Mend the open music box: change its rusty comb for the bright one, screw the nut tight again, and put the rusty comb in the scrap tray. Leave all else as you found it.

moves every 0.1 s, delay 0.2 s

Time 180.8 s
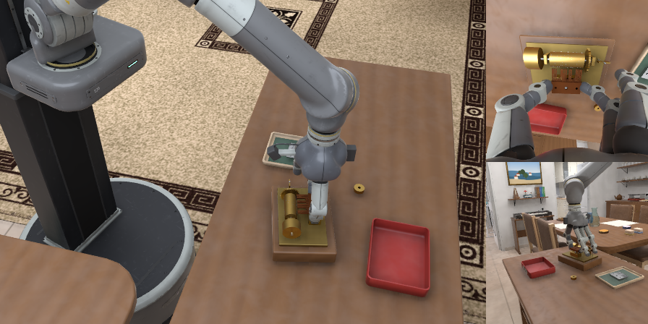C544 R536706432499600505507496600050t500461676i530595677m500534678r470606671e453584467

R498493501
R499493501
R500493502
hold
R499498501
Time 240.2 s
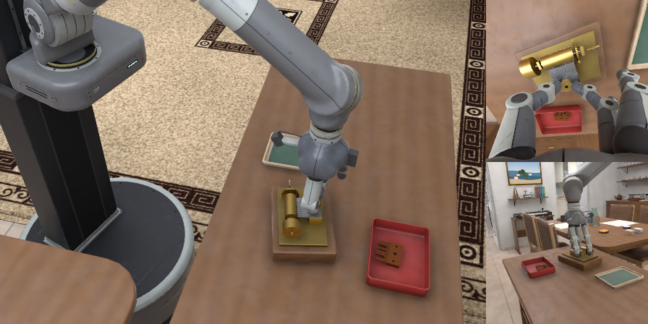C544 R536704432501600505545495589017t500478675i530598676m500518678r470595676e455583470

R499502501500516500500
R499502501499516500500
R499502501499516500500
R499503501500517500500
R499503501500517500500
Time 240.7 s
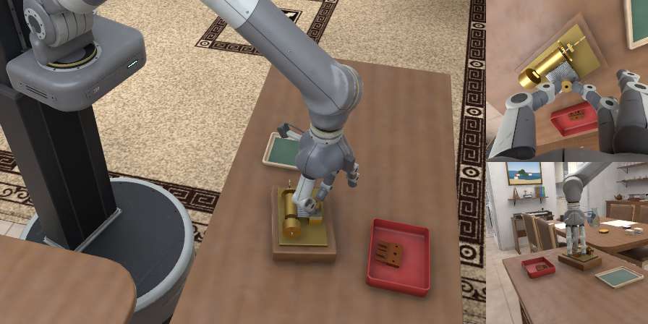C544 R536704432502600504570496571017t500478675i530598676m500518678r470595676e456583473

R499502501500516500500
R499502501500516500500
R499502501500516500500
R499502500500516500500
R499502500500516500500
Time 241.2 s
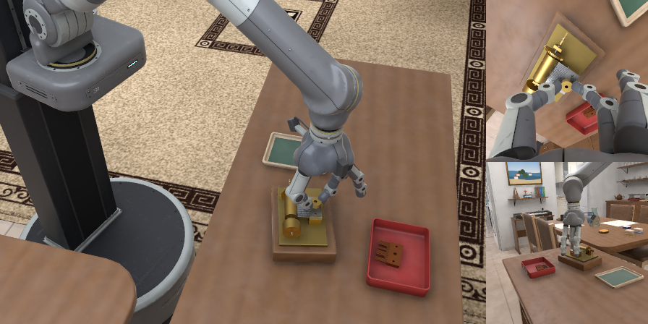C544 R535704433503600503590496543017t500478675i530598676m500518678r470595676e458582475

R498502500500516500500
R498502501499517500500
R498502500499517500500
R499502500500516500500
R499502500500516500500
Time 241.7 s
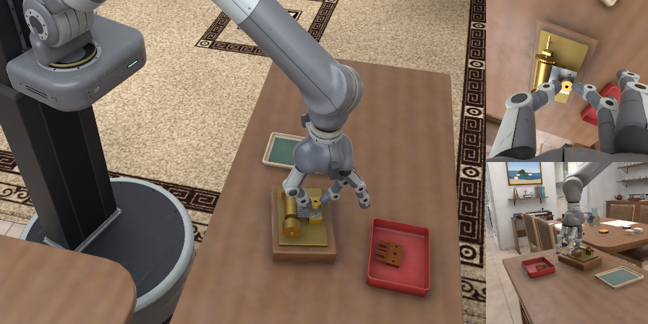C544 R535704434504600502599496512017t500478675i530598676m500519678r470595676e459582478

R498502500500516500500
R498503500500514500500
R498503500500512500500
R498502500500509500500
R498502500500506501500
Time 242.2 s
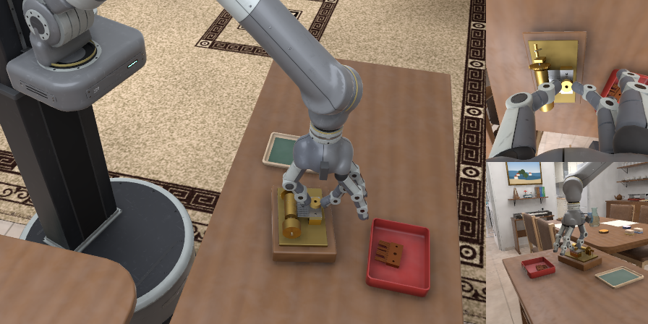C544 R535704434505600501599495486017t500478675i530598676m500519678r470595676e460582479

hold
hold
R498502500500502500500
R499503500500505500500
R499503501500508500500
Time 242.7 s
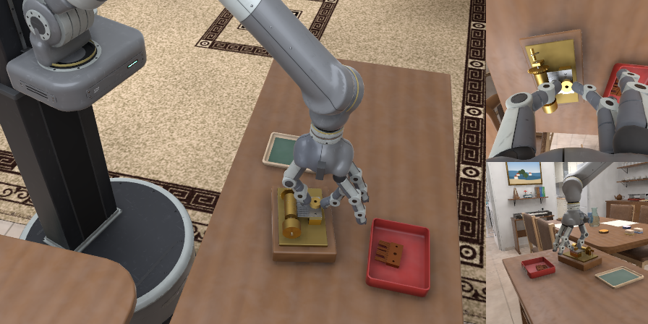C544 R535704434504600501597496476017t500478675i530598676m500519678r470595676e461582480

R499503501499510500500
R499503501499512500500
R498503500500514500500
R498503500500515500500
R498503501500516500500
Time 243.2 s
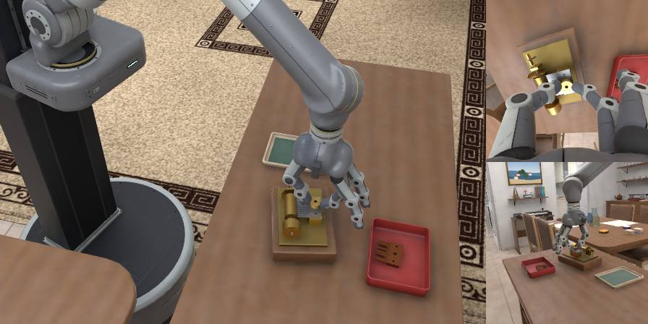C544 R535704434504600499592496460017t500478675i530598676m500519678r470595676e462582482

R498503501500516500500
R498503500500515500500
R498503501500515500500
R498503501500516500500
R498502501500516501500
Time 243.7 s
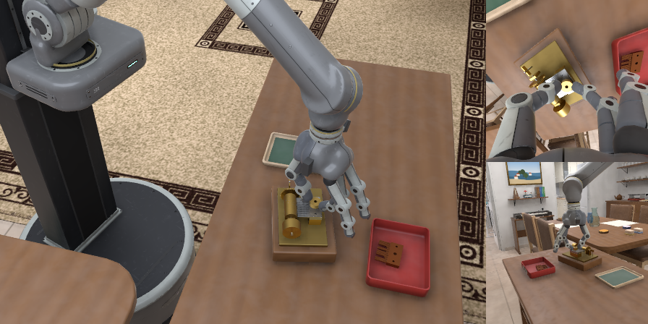C544 R535704435505600498576495435017t500478675i530598676m500519678r470595676e463582484

R498502501500515501500
R499502500500515500500
R499502500500516500500
R499502500500516500500t500511497m500482494
R498502501500515500500
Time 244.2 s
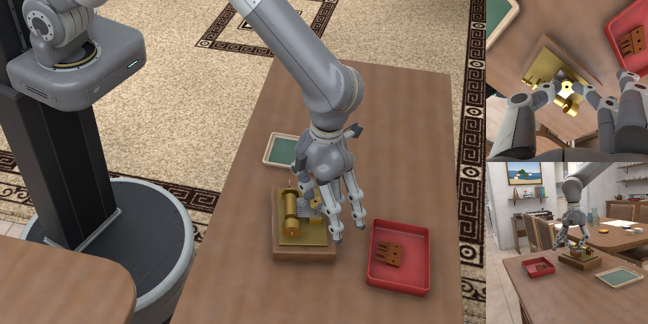C544 R536704435503600497551496414017t500478675i530598676m500519678r470595676e465583486

R498503501500515500500
R498503501500516500500
R498503501500516500500
R498503501500515500500
R498503501500515500500
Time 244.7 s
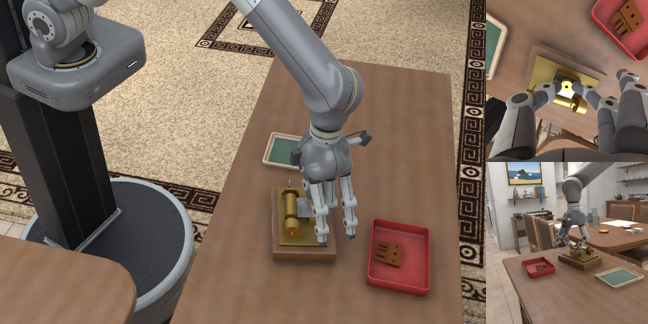C544 R536704436503600496523496403017t500478675i530598676m500519678r470595676e466583489

R498503500500515500500
R498503501500514500500
R498503501500511501500
R498503501500508501500
R498503501500506500500
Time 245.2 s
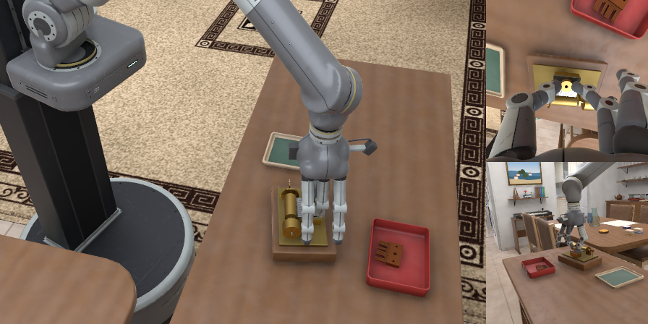C544 R537704436502600496497496400017t500478676i530598676m500518678r470595676e467583491

hold
hold
Rt500509497m500486495
R498502501t500503499m500495498
Rt500499500m500501500
Rt500498500m500502500
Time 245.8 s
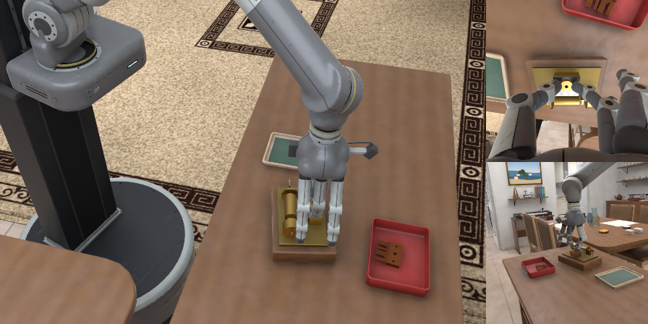C544 R537704436501600496488496401018t500477676i530598676m500519678r470595676e468584491

R498502501500495500500t500496500m500503500
R498501501500489500500t500495500m500504500
R498500501500484500500t500494500i500513492m500507500r500514492
R498500501500479500500t500496500i500516490r500517491
R499501501500472500500i500516490m500503500r500517490
R500501501500467500500i500516489m500501500r500515490
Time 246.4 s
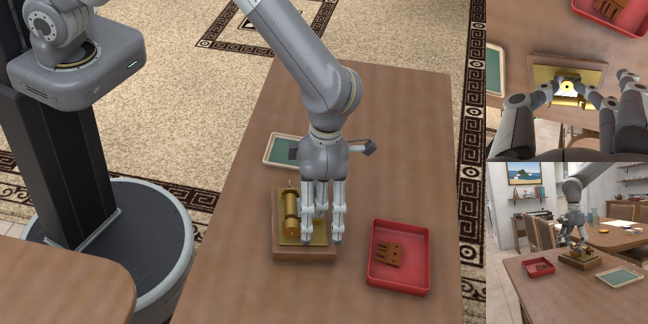C544 R536704436502600496503496400028t500473676i530599675m500524678r470597675e467583490

R499500500499466500500i500512491r500513490
R499500501500466500500i500509493r500511491
R499500502500465500500
R499500501500466500500i500503497
R499500501500466500500
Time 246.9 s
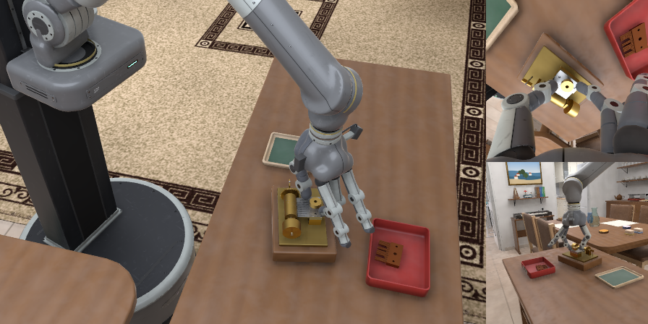C544 R535704435503600498560496420033t500470676i530622660m500527678r470621660e464582485

R498500501500466500500i500501499
R498500501500466500500r500501500
R498500502500466500500
R499500501500466500500
R499500500500466500500
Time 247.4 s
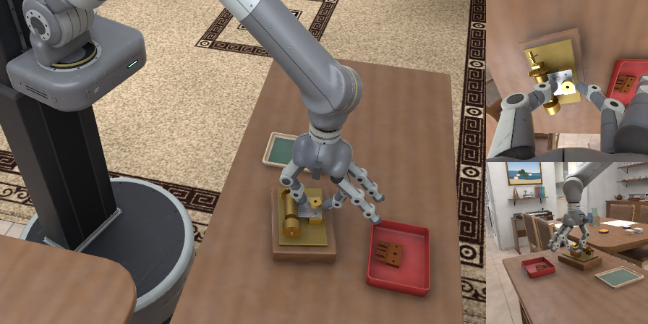C544 R535704434504600500597496475033t500470676i530625657m500527678r470624657e460582480

R499501501500466500500
R499501501500466500500
R499501501500466500500
R499500501500466500500
R499500501500466500500
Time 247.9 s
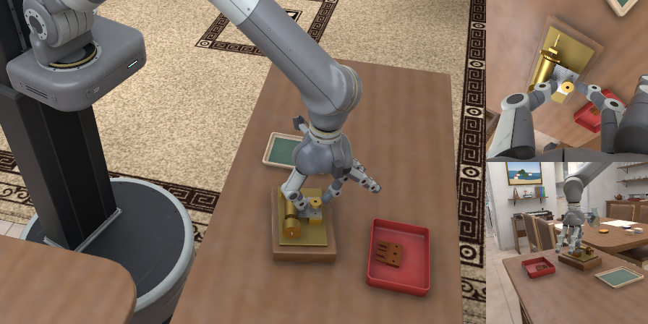C544 R535704433503600503591496541033t500470676i530625657m500527678r470625657e457582475

R499500501500466500500
R499501501500466500500
R499501501500466500500
R499501500500471500500
R499500501500476500500
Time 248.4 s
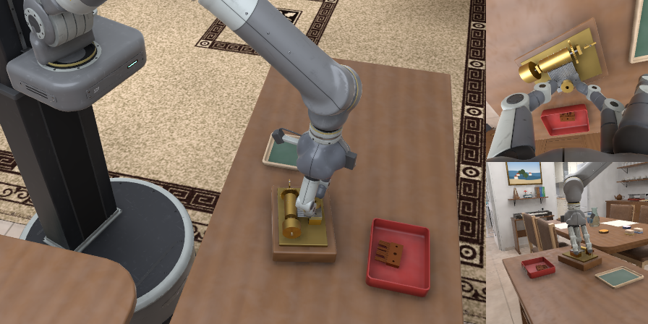C544 R536704432500600504540496592033t500470676i530625657m500527678r470625657e454583469

R499500502500482500500
R499501501500488500500
R499501501500494500500
hold
hold
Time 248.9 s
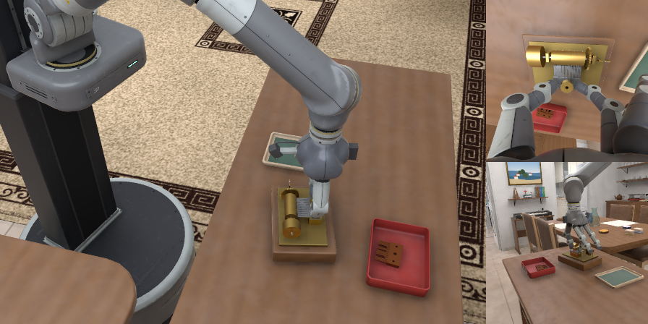C544 R536704432498600504505496600033t500470676i530625657m500527678r470625657e453584467

hold
Rt500504500m500495500
R500500501t500505500
Rm500495500
R499500501t500505500m500495500
Rt500505500m500495500
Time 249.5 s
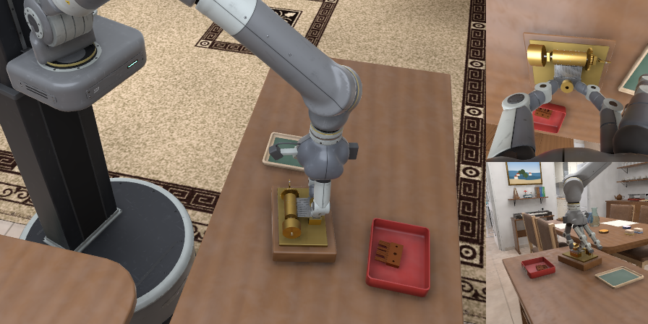C544 R537704432498600504503496600028t500473676i530625657m500524678r470625657e453584467

Rm500495500
Rt500501500m500499499
Rt500503499i500498501m500492497r500499501
Rt500508497i500494505m500486494r500495504
Rt500511496i500493506m500481493r500492506
Ri500492506r500492506
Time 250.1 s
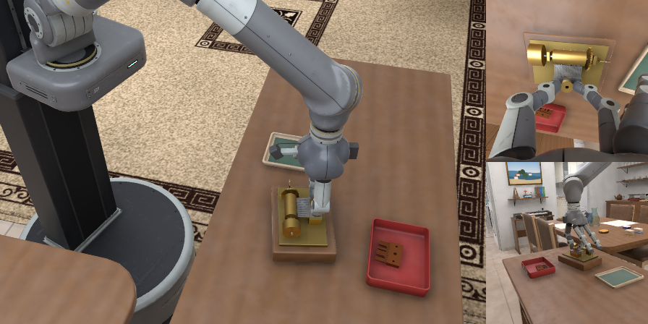C544 R537704432498600504503496600019t500477676i530622659m500520678r470624658e453584467

R499500500500502499500t500511496i500492506r500492506
R498500500500505499500i500492506r500492506
R498500501500508500500i500492505r500492505
R499500501500510500500i500492505m500482493r500492505
R499500501500513500500i500492505r500492505
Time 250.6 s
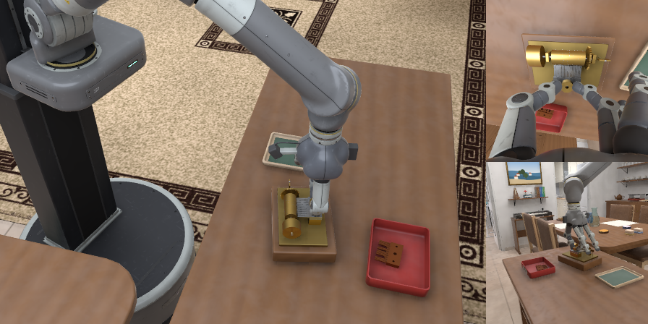C544 R537704432499600504511496599018t500478675i530611668m500519678r470611667e453584467

R498500501500516500500i500492505r500492505
R498500501500516500500i500492505r500492505
R498501502500516500500i500493504r500492504
R498501501499516500500
R499501501500516500500
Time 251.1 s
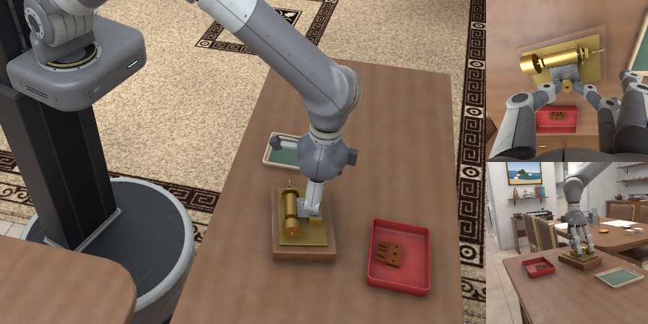C544 R536704432501600505538495592018t500478675i530599675m500519678r470599674e454583469

R499501501500516500500i500499500r500497501
R499501501500516500500
R499501501500517500500
R499501500500517500500i500498501
R498501501500516500500
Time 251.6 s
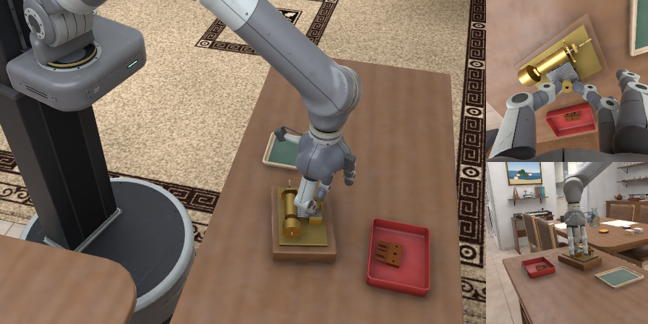C544 R536704432502600504563495578017t500479675i530597676m500519678r470595676e455583471

R498501501499516500500
R498501501499516500500
R498501501500516500500
R498501500500516500500
R498501500500516500500
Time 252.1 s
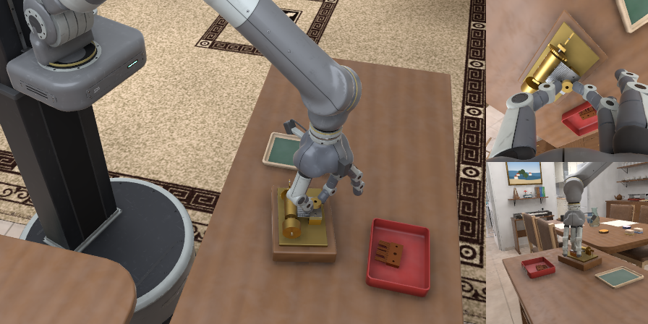C544 R535705433503600503584496554017t500479675i530595677m500519678r470594676e457582474

R498501500500516500500
R498501500500516500500
R498501501500516500500
R498501501500516501500
R498501501500516501500
